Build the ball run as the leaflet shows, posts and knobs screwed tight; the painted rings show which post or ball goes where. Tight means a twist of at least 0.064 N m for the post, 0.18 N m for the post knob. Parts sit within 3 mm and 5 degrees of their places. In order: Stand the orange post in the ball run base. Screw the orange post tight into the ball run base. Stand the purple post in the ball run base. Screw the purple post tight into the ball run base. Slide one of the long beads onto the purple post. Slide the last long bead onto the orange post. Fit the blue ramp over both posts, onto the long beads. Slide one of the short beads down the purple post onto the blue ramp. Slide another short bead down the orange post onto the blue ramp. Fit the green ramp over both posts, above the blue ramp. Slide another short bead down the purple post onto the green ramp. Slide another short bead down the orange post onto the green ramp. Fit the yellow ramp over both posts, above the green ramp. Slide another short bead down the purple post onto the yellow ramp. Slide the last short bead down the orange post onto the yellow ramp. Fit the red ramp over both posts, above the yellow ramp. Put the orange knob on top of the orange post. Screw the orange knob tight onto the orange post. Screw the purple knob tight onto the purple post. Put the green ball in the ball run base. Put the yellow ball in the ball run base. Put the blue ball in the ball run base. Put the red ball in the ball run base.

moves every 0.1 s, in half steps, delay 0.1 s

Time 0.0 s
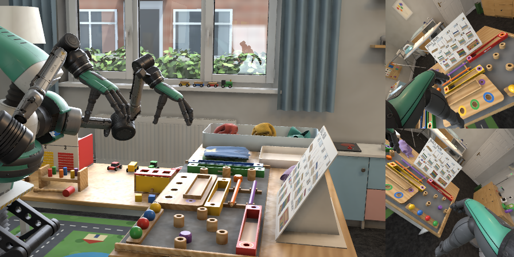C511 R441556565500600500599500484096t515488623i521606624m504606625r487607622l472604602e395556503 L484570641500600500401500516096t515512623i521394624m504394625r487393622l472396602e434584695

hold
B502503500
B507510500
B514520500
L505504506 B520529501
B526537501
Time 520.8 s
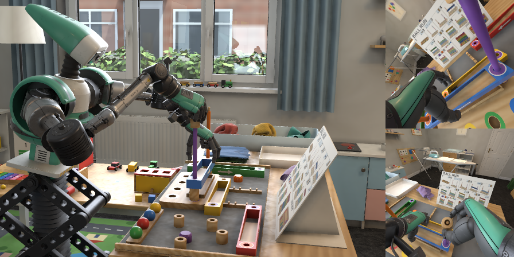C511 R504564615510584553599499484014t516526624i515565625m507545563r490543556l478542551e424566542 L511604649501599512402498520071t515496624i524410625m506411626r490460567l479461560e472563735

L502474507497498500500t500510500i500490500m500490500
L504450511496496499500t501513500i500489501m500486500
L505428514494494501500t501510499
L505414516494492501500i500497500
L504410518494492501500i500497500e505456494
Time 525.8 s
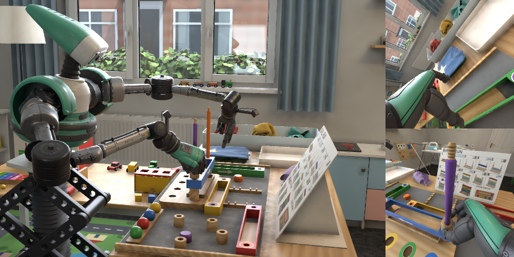C511 R504607615510584553599498484014t516527624i515566625m507545563r490543556l478542551e412580540 L537606722476597505480500402096t515511623i524397625m506396626r490460567l479461560e471552739

Rt500499500i500501500 L503512500
R503502500t500498500i500501500 L500516500
R503500490t500498500i500502500 L501520498
R501496476t500497500i500502500 L503522500
R499490454t500492500i500508500m500499504r500499502l500499503 L502526497
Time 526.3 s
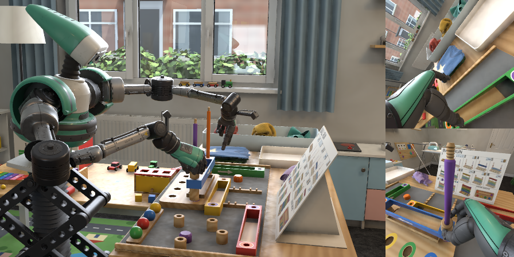C511 R504606614510584553599498484017t515524624i515568626m507545563r490543556l478542551e411579539 L537609721476597505480500402096t515511623i524397625m506396626r490460567l479461560e471553739

R499488437500498500500i500508500m500499506r500498506 L501530496
R509498432499486502500m499500506r500499505l501498506 L501536496
R521510436499476502500m499500506r500499503 L502538497
R529516437499470502500m500499505r500500502l500500503 L502540497
R531518438500470500500m500499504r500500502l500500502 L504542495
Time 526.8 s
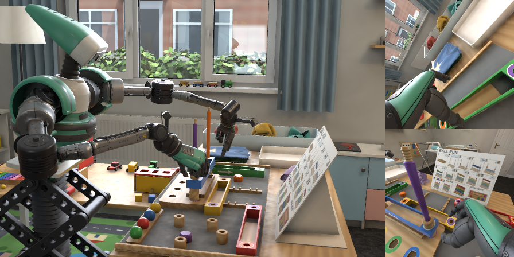C511 R504605599505584554600499493029t515517624i515577626m506544570r490541562l479539557e405574535 L536616720476597505480500402096t515511623i524397625m506396626r490460567l479461560e472557738

R530516440500468500500l500500502 L502540494
R530516440499468502500r500500502 L500538493
R531518441497468500500 L501534496
R531518441498468499500r500500502 L501534498
R530520440500468500500r500499501 L502530501
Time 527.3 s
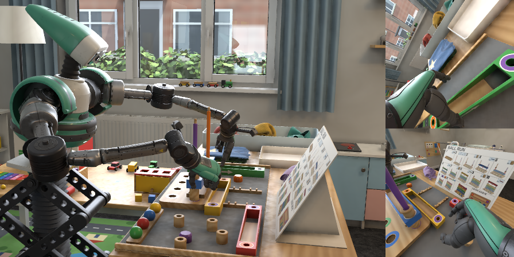C511 R511609582489584553598500521029t515516624i515577626m506543574r490541564l478539559e412577539 L536625718476597505480500402096t515511623i524397625m506396626r490460567l479461560e472561736

R527526443499470502500r500499501 L504524501
R523544452497472500500 L504520501
R519558462497474500500 L502518501
R512552474497482500500 L502514501
R508536486497488500500
